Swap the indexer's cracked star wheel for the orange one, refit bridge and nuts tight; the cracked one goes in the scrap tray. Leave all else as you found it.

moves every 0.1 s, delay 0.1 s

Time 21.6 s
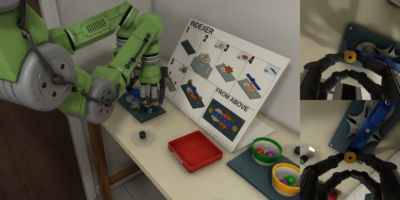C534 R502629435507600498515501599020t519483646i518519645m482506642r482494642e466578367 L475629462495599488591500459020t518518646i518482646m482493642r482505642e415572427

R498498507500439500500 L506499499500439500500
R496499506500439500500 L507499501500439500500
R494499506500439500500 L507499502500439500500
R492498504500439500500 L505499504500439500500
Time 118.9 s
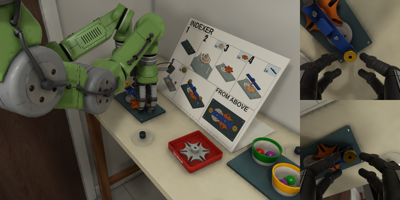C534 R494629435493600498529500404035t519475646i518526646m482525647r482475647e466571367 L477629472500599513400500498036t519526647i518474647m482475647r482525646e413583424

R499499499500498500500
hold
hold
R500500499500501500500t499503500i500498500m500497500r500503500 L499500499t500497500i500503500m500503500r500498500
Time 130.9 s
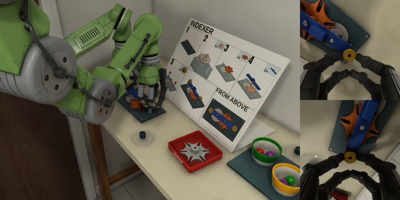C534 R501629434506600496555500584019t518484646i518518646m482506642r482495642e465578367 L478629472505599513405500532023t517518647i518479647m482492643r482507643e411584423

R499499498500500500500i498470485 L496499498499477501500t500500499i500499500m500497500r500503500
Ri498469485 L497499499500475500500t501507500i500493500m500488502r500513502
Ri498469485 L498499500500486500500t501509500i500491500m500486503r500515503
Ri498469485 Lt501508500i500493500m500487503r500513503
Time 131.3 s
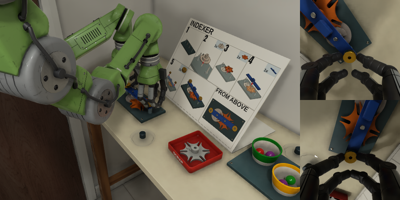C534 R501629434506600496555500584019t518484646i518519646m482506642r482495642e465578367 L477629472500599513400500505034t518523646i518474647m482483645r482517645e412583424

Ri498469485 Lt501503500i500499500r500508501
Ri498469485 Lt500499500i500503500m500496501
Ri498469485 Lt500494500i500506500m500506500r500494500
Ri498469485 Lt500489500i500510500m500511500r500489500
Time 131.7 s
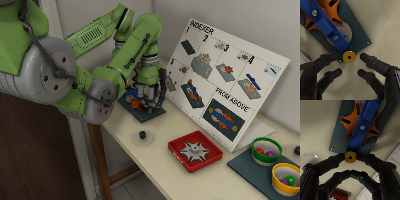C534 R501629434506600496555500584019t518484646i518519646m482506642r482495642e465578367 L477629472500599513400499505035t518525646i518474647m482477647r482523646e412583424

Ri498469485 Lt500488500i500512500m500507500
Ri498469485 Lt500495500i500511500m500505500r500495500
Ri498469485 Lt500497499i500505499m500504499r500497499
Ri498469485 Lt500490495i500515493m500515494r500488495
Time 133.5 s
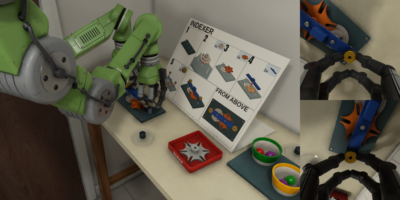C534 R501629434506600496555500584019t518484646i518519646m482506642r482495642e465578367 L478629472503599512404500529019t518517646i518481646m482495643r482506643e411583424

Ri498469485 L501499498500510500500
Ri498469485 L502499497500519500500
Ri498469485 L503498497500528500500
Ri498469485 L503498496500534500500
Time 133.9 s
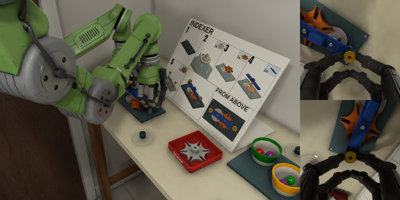C534 R501629434506600496555500584019t518484646i518519646m482506642r482495642e465578367 L479629471506599511415500553020t518516646i518481646m482495643r482506643e411583423

Ri498469485 L503498495500536499500
Ri498469485 L503498495500537499500
Ri498469485 L502498495500537500500
Ri498469485 L502498494500536500500
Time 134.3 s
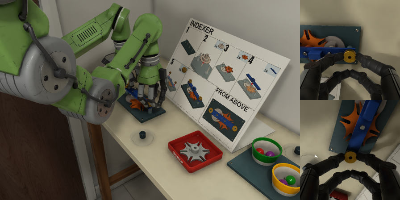C534 R501629434506600496555500584019t518484646i518519646m482506642r482495642e465578367 L481629470511599506454500589020t519516646i518481646m482495643r482506643e410583424

Ri498469485 L501499494500536500500
Ri498469485 L500499494500537500500
Ri498469485 L499498494500537500500
Ri498469485 L499498494500531500500
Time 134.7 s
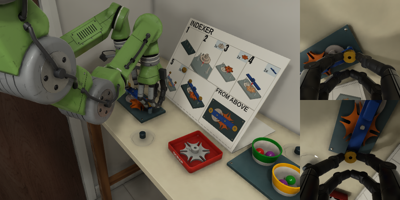C534 R501629434506600496555500584019t518484646i518519646m482506642r482495642e465578367 L481629467513599499506500600019t519516646i518481646m482495643r482506643e410582424

Ri498469485 L500499496500522500500
Ri498469485 L500499497500515500500
Ri498469485 L499499497500512500500
Ri498469485 L499499499500498500500
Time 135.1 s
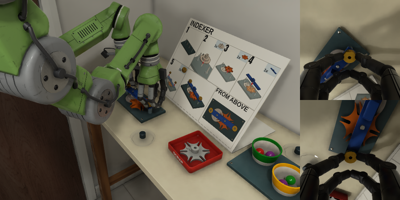C534 R501629434506600496555500584019t518484646i518519646m482506642r482495642e465578367 L481629466512599496531500595019t519516646i518481646m482495643r482506643e411581425

Ri498469485 L500499500500493500500
Ri498469485 L500499499
Ri498469485
Ri498469485
Ri498469485 L499499498500503500500t499479490i501530486m500519490r500481490
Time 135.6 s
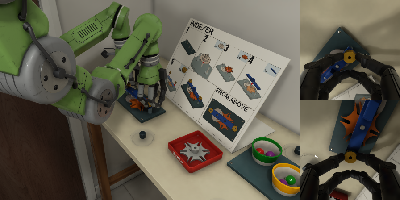C534 R501629434506600496555500584019t518484646i518519646m482506642r482495642e465578367 L482629466512599496525500597019t519516646i518481646m482495643r482506643e411581425

Ri498469485 L498499496500514500500i501531485m500520489r500480489
Ri498469485 L498499495501521500500t499478490i501531485
Ri498469485 L498499496501516500500i501531485
Ri498469485 Li501531485
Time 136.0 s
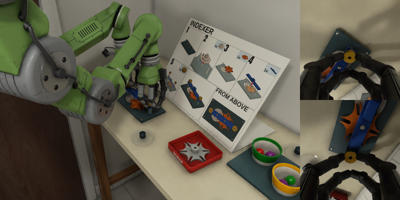C534 R501629434506600496555500584019t518484646i518519646m482506642r482495642e465578367 L481629466511599495543500590019t519516646i518481646m482495643r482505643e411581425

Ri498469485
Ri498469485
Ri498469485 L501499497
Ri498469485
Ri498469485 Li501530485
Ri498469485 Li501530485
Ri498469485 L501499497499501499500i501530485
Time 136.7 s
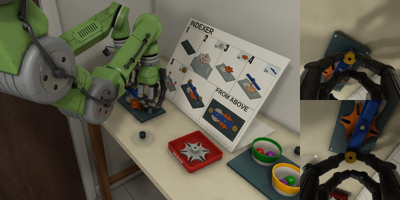C534 R501629434506600496555500584019t518484646i518519646m482506642r482495642e465578367 L481629466511599495546500589018t519516646i518482646m482495643r482505643e411581425

Rt500520491i498469485 L501499496499505499500i501530485
Ri498469485 L501499495500509500500i501530485
Ri498469485 L501499495500514500500i501530485
Rt501520491i498468484 L501499494500517500500i501530486
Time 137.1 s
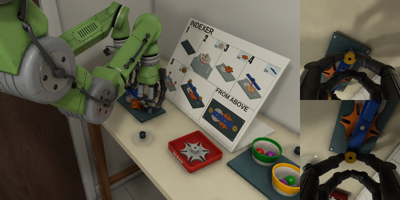C534 R501629434506600495555500584019t518484646i518519646m482506642r482495642e465578367 L480629465510599493557500582018t519516646i518482646m482495643r482505643e411580426

Ri498469484 L500498494500519500500i501530486
Ri498469485 L500499494499518500500i502530486
R500499498i498469485 L501499498500496500500i502530486
Ri498469484 L501499499i502530486
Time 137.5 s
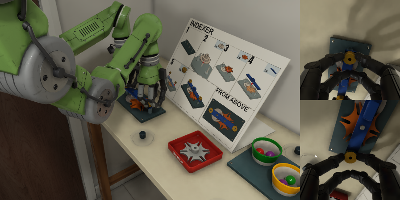C534 R501629434506600495555500584019t518484646i518519646m482506642r482495642e465578367 L480629465509599492568500573017t520515646i518482646m482495643r482505643e412580426

Ri498469484 Li502530485
Ri498469485 L501499497i502530485
Ri498469485 Li502530486
Rt500514494i498477490m500487494r500512494 Lt499485493i502522491m500514492r500486492
Rt500504499i499493498m500496499r500504499 L501498497t500496498i500507498m500504498r500496498
R500498498t500499500i500501500m500501500r500499500 Lt500501500i500499500m500499500r500501500
Rt500499500i500501500r500499500 L501497498t500501500i500499500m500499500r500501500
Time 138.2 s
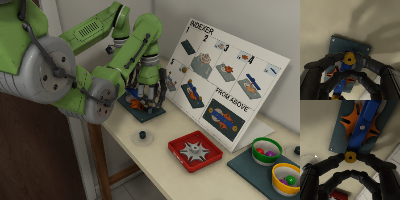C534 R501629434506600496555500584021t518483647i518520646m482506643r482494643e466578367 L480629465509599492565500576019t519516646i518481647m482494643r482506643e412580426

R500497498t500498500i500501500m500502500r500498500 L501496498t500501500i500498500m500499500r500501500
R500491498t500498500i500501500m500502500r500498500 L501491498t500501500i500498500m500498500r500502500
R499483496t500494500i500505500m500509501r500491501 L499484499t499505500i500494500m500491501r500509501
R498474488501500501500t500489500i500512500m500518503r500482503 L492476503501500501500t499512500i500489500m500482502r500517502
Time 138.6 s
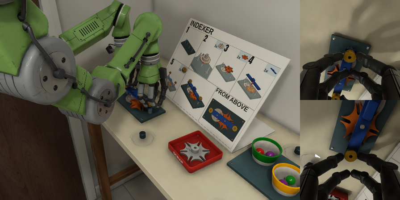C534 R501625433506600496555500584027t518479647i518523647m482510643r482491643e466577367 L480625465510599492565500576026t519520647i518478647m482491644r482510644e412579426

R498470477501500502500i500509500m500518503r500481503 L483471508502500503500i500490500m500481503r500519503
R498476461501500503500i500504500m500514502r500486502 L473476513504500505500i500494500m500485502r500514502
R499484451502500504500r500492501 L467483517505500507500i500499500r500508501
R499490453502500504500m500504501 L468488516504500506500m500496500r500504500
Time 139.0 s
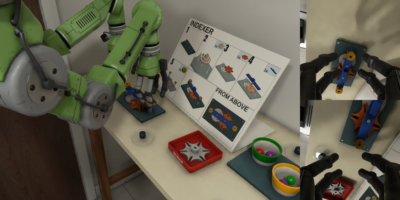C534 R500616422503600498555500584045t518470647i518531647m482527646r482473646e463578356 L472616470505600497565499576046t518530647i518469647m482473646r482527646e410575426

R499492464 L475491512503499505500m500498500
R500496480499500502500 L486496506
R500499493499500501500r500499500 L495499502501500502500
hold
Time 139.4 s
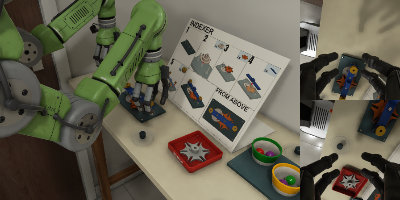C534 R500613409500600501555500584045t518470647i518530647m482530647r482471646e461578349 L463613474500600500564500577045t518530647i518469647m482470646r482530646e408573426

hold
hold
hold
hold
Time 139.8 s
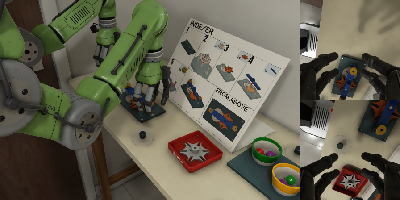C534 R500613410500600500555500584045t518470647i518530647m482530647r482470646e461578349 L464614474499600501564500576045t518530647i518469647m482470646r482530646e408573426

R499500499
L499500499
hold
hold
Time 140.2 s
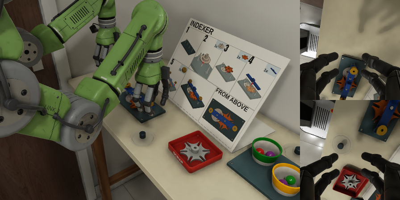C534 R500613410500600500555500584045t518470647i518530647m482530647r482470646e461578349 L463614474499600501564500576045t518530647i518469647m482470646r482530646e408573426

hold
hold
hold
hold
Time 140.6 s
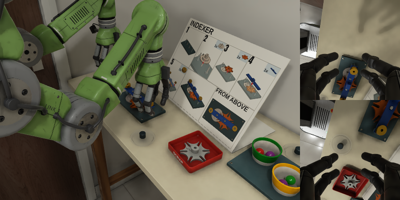C534 R500613410500600500555500584045t518470647i518530647m482530647r482470646e461578349 L463614474499600501564500576045t518530647i518469647m482470646r482530646e408573426

hold
hold
hold
hold
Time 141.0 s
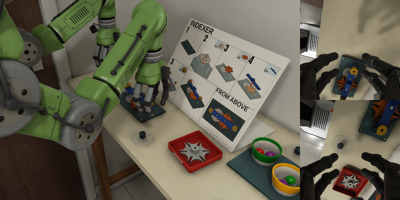C534 R500613410500600500555500584045t518470647i518530647m482530647r482470646e461578349 L463614474499600501564500577045t518530647i518469647m482470646r482530646e408573426

done
